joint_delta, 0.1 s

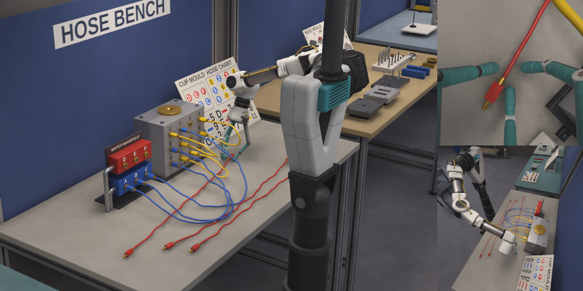R joints 73 51 -98 55 115 -63 -26, 618 -454 16, 5 34 -94, 92 34 18, 33, tips 0 -23 199, 20 11 199, -20 12 200. Torso joints 500. Base. Camera -831 1565 1159, 54 -74 -40, -80 -60 0

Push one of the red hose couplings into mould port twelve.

R497497500496500502498501t500500500i500500500m500500500 B500500500
